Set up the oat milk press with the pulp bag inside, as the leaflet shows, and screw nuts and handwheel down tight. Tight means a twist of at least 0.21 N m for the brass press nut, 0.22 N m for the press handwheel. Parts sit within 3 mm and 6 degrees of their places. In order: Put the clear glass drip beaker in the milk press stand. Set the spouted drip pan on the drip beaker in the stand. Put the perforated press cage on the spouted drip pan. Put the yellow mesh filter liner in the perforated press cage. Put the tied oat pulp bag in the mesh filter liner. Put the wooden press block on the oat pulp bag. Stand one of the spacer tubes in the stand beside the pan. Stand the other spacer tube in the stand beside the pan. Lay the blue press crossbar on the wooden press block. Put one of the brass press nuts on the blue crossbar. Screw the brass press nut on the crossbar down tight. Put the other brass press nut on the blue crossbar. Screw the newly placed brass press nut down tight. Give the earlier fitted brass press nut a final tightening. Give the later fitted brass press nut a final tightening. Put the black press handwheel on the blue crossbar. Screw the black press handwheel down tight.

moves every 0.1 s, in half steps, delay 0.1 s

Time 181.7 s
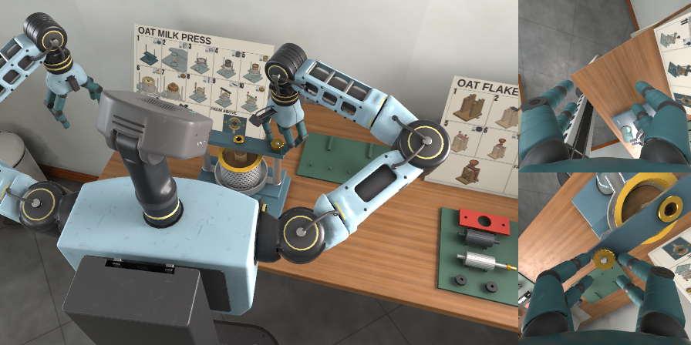C553 R513707432500600499439501579036t519474631i519526631m481525631r481474631e574667389 L388702452500600500570500571083t518550631i519450631m481450631r481550631e341675399

R501498497t500511500i500489500m500489500r500511500
R501498497500502500500
Rt500505500i500495500m500495500r500505500
R501500495500510500500t500503498i500493497m500495497r500505497
R504500491500548500500t500510495i500482492m500486493r500514493
R506500482500594500500t500517492i500472487m500477488r500524488
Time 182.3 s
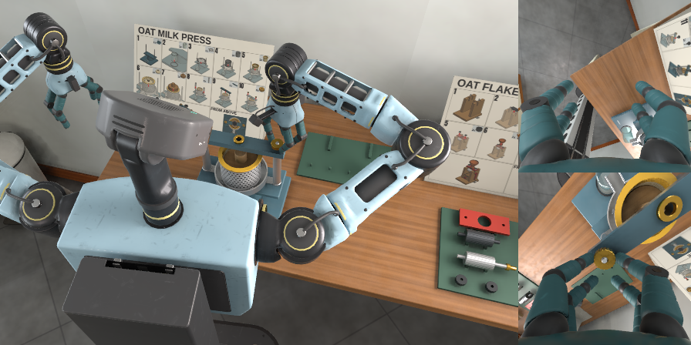C553 R513707431500600499441501581024t519480631i519520631m481516630r481484630e575667388 L388702452500600500570500571083t518550631i519450631m481450631r481550631e341675399

R505498478500630500500i500474488m500481491r500519491e511492479
R503498475500646500500t500519493i500472487m500486493r500514493e510488478
R498498473500652500500m500487494r500513494e506484480
R492498475500654500500t500518494e506484482
R488498477500654500500
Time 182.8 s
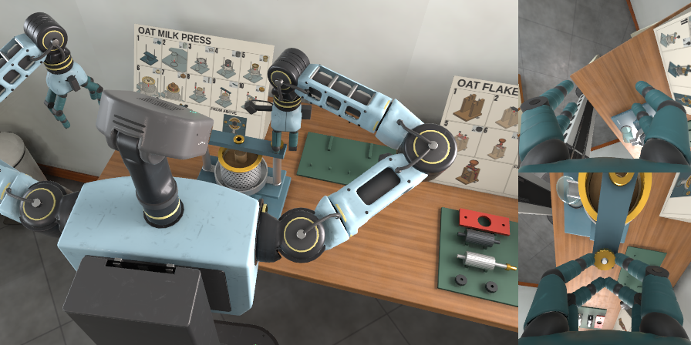C553 R514707427499600500529501596022t519482630i519519630m481506626r481495626e576665384 L388702452500600500570500571083t518550631i519450631m481450631r481550631e341675399

R484498482500652500500
R482498485500652500500
R479498489500654500500e489476502
R478498495500654500500e488470503
R477498500500654500500e484466505
